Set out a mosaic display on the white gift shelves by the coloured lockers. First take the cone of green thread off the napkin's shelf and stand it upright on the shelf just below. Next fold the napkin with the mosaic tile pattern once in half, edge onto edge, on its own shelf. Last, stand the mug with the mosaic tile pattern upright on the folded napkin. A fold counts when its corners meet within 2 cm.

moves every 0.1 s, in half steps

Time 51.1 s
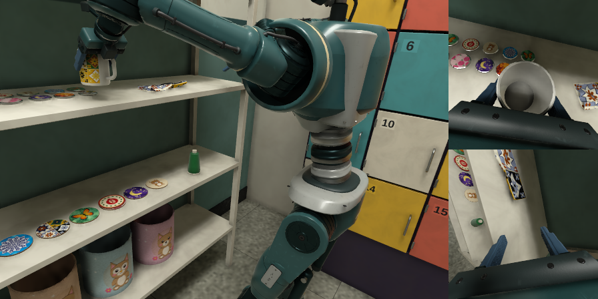C522 R497527559425560528450421537070e611487562 L405531468446572543563500578078e461488376

L553496601500508500500e489474577
L553496601500508500500e492476582
L552496602500508500500e497480586
L552494602502508499500e501482589
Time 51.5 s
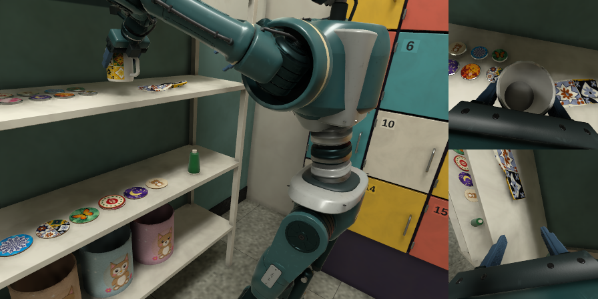C522 R497527559425560528451421537070e611487562 L417530492449572547568500574078e459482394

L553496601502508499500
L553494601500506500500
L552494599500506500500
L552494599501508502500
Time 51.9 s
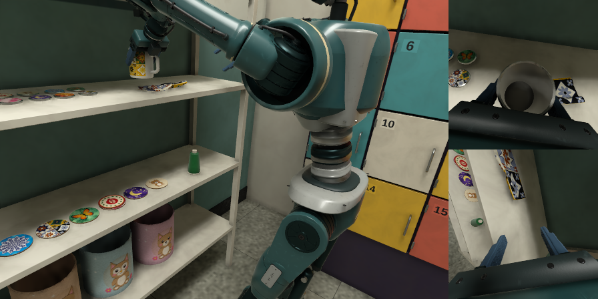C522 R497527559425560528450421537070e611487562 L427530512451572549571500571078e461481413

L551498600501508502500e526502590
L548502593500508500500e530504585
L536520569
L521536541
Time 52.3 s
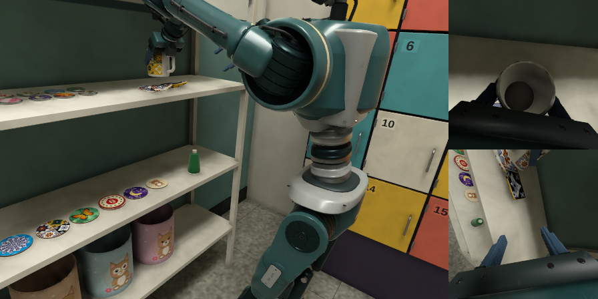C522 R497527559425560528450421537070e611487562 L437530532454572551574500567078e467482431

L507540515
L501536502
L502532499500502500500
L502528499
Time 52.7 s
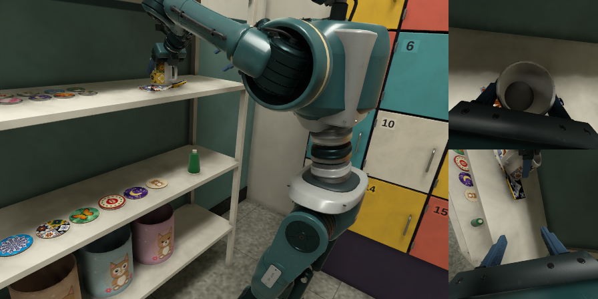C522 R497527559425560528451421537070e611487562 L439539536454572552575500566078e466486434

hold
L499504498
hold
hold
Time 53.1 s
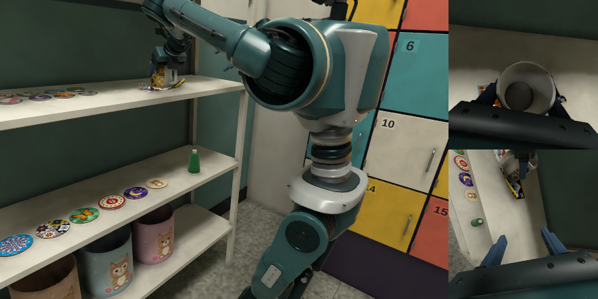C522 R497527559425560528451421537070e611487562 L439542536454572552575500566078e466487434

hold
hold
hold
hold
hold
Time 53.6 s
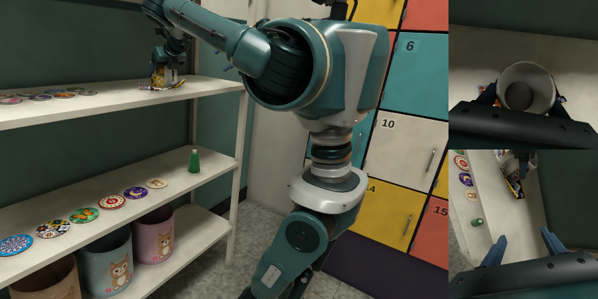C522 R497527559425560528451421537070e611487562 L439542536454572552575500566078e466487434

hold
L502498499500500500532
hold
hold
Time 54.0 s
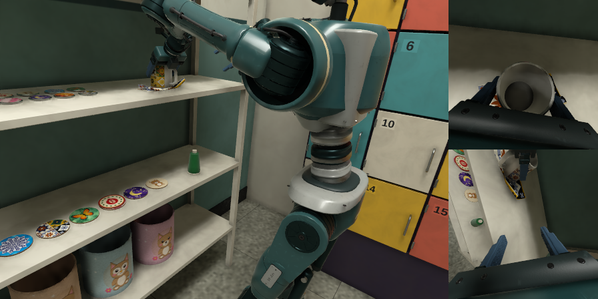C522 R497527559425560528451421537070e611487562 L439541535454572552575500566092e466487434

hold
hold
L500502500
L502500499
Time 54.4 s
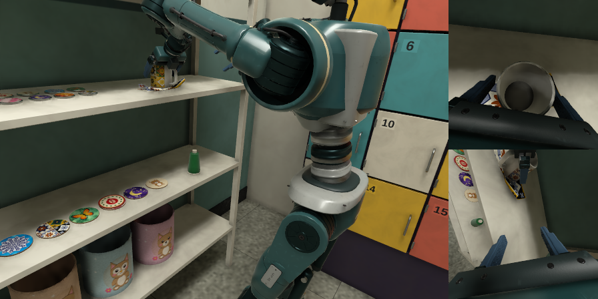C522 R497527559425560528451421537070e611487562 L439541535454572552575500566110e466487434

L507490493
L516476483
L528456469
L536440456
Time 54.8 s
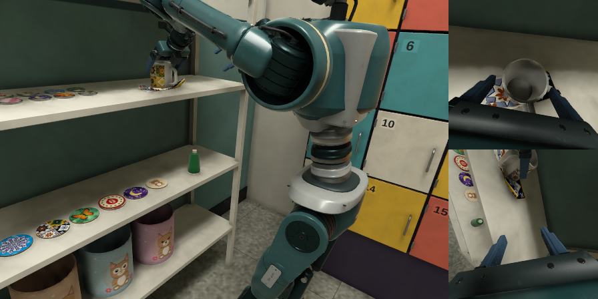C522 R497527559425560528451421537070e611487562 L442537532454572552575500566110e466483430

L541432444500502500500e503450441
L533438435499508498460e499456430
L501464426496518498460
L468496426496530498460
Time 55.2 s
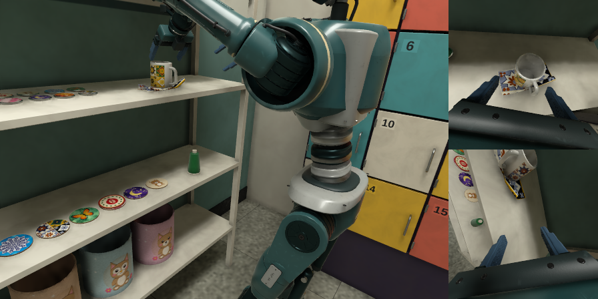C522 R497527559425560528451421537070e611487562 L447524517459573555581501559091e464475415

L443524439495536496460
L434540459495536496460
L432550486494532499460
L436552507497526499460
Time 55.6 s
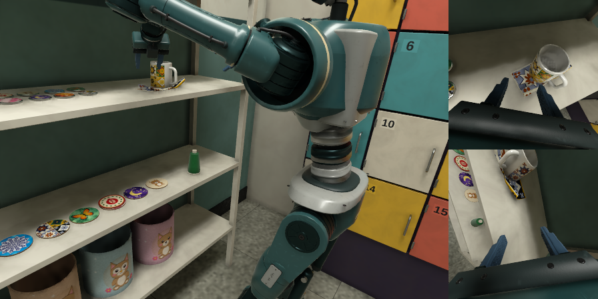C522 R497527559425560528451421537070e611487562 L433533510476576560593500537055e457486402

L450544515497520499460
L467530511497512499460
L484514505498506501460
L497504502501502502467
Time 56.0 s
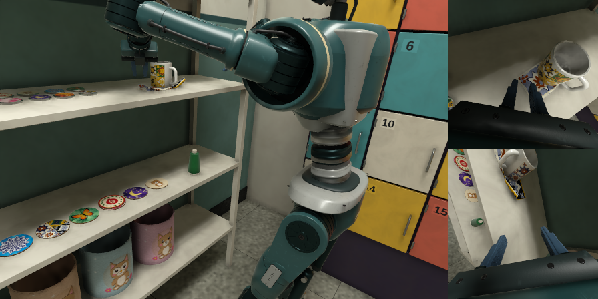C522 R497527559425560528451421537070e611487562 L427539511481577561596500529019e455493405

hold
hold
hold
R486502500499498498460
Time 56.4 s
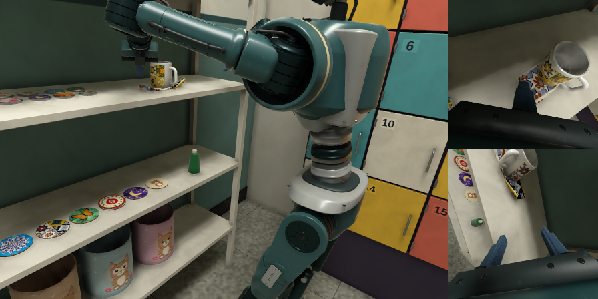C522 R497527559425560528450421537070e611487562 L427539512481576562596500529000e455494405

R468506498496496493460
R446512496491494489460 L498502501
R426518494489492486460 L498504504
R411520494488492484460 L497508511
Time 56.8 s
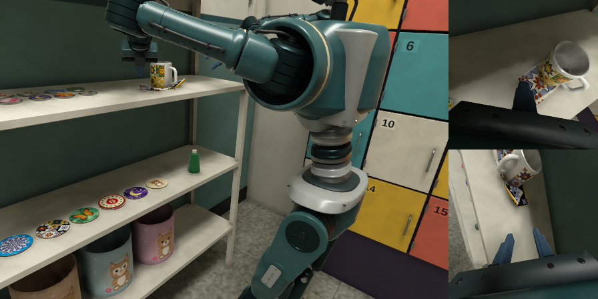C522 R484530558430568520442429539035e599483562 L427539512481576562596500529000e455494405

R403520492487490482460 L497512514
R401520493484490482500e387502478 L496516517
R403522492484490482500 L496518517
R413528488488490484500 L496518519
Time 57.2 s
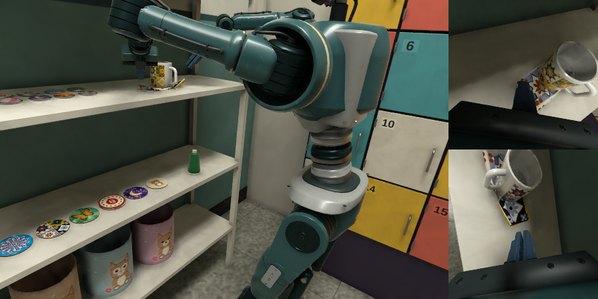C522 R463534556439579507430442542000e575484558 L426543516481576562596500529000e455496409

R429538488490492487500 L496518519
R458544486493496493500 L496516517
R483548484 L498514513
R505540485 L498514508e501500513
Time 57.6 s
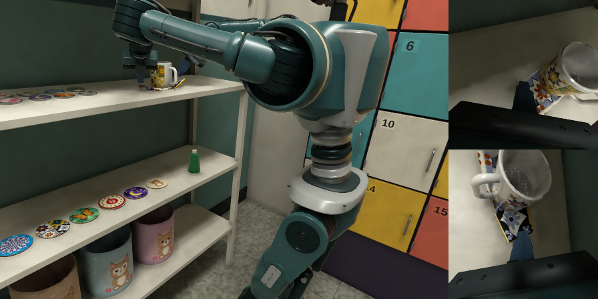C522 R456544553443582502426447542000e562491555 L426546519481577562596500529000e455498413

R516530488 L500518507
R518522491 L499520503
R516522492e512494504 L500522500
R514520492 L500518500
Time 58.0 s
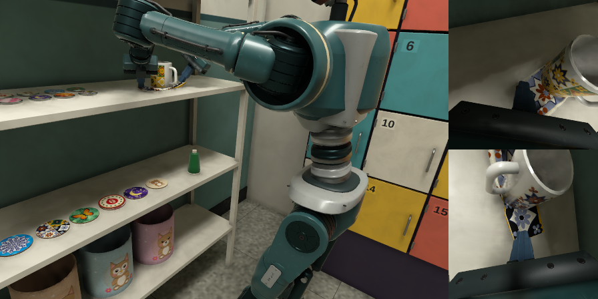C522 R459549551442582502426447542000e564491556 L426551520481577562596500529000e455498414

R512516493 L500512500
R510510496 L500506500
hold
hold
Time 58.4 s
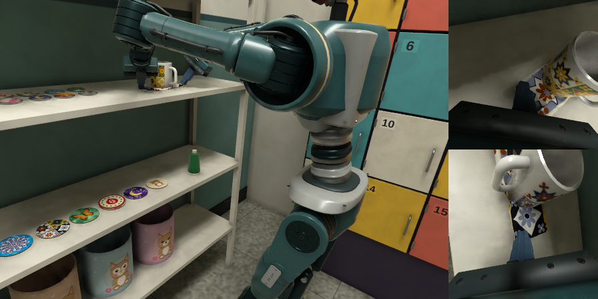C522 R461551550442582502427447542000e566491557 L426552520481576562596500529000e455499414

hold
hold
R500488500 L501490497
R500472500 L501474494
R508448502501500502500 L506448487500498500500
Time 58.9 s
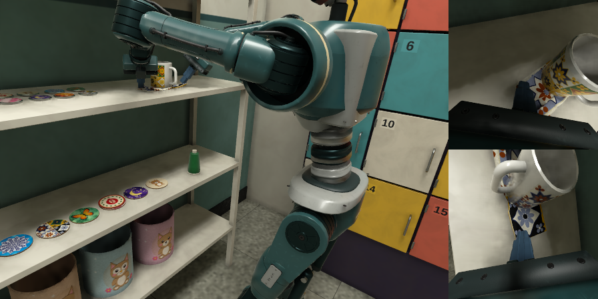C522 R461548550442582502426447542000e566490556 L426549519481577561596500529000e455498413

R521434503503502505540 L513434475503496501540
R547434511507506507540e556458507 L526432455506490501540
R569448516511510510540e579456510 L537442439507486503540
R584458521513512513540 L545448429509482504540
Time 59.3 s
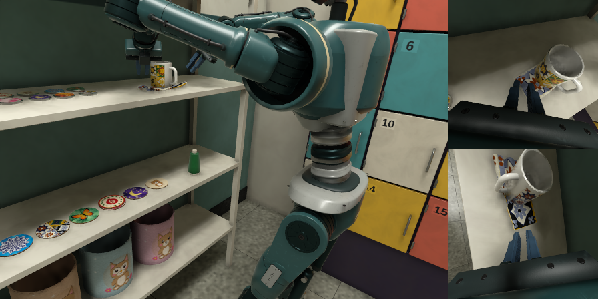C522 R470535553438578509431441542017e577482558 L431536510476574563593500536021e456489402

R586466522512512516540 L548458425509480504540
R582470522511512514540 L544464430509482504540
R573474518512510511540 L539468438507484503540
R553482514510508508540 L529476451506488501540
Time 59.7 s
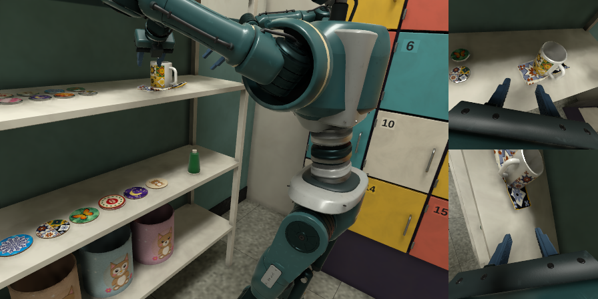C522 R485529556432571519441432542049e598480560 L439528497466569564588500547052e459484386

R537488510506506506540 L518484468504492502540
R518496506501502502540e521498499 L508494486501496502540e506492487
R504500502500500500539 L502498496500498500535
R498500501
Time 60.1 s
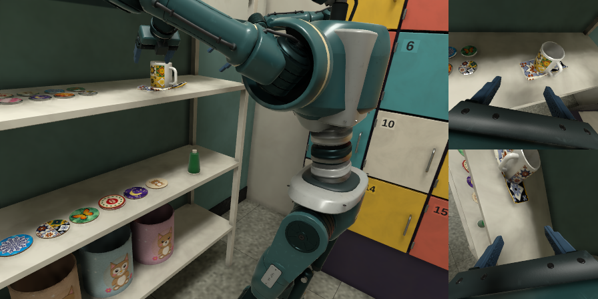C522 R492527558430568524444428541089e603481560 L442525491461567564586500551093e461483382

L500502500
hold
R500500500
hold
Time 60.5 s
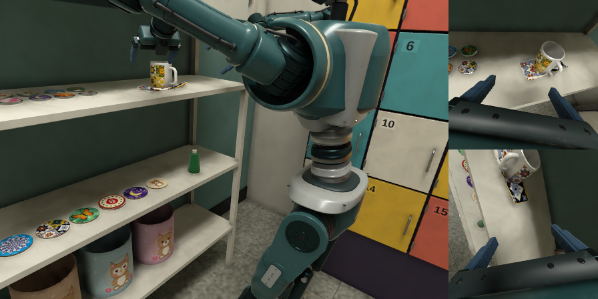C522 R492527558430568524444428541110e603481560 L443525491462567564586500552110e461483382

hold
hold
hold
hold
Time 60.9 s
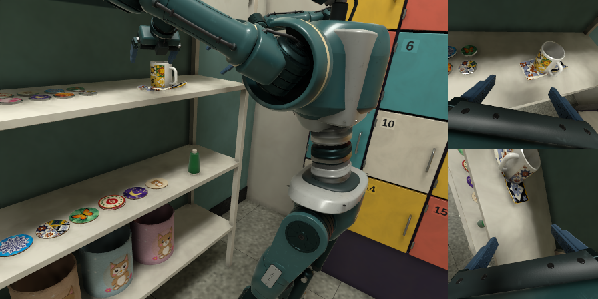C522 R492527558430568524444428541110e603481560 L442525491462567564586500551110e461483382

hold
hold
hold
hold
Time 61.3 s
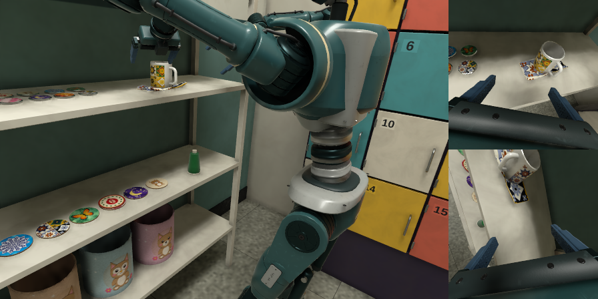C522 R492527558430568524444428541110e603481560 L442525491462567564586500551110e461483382

done
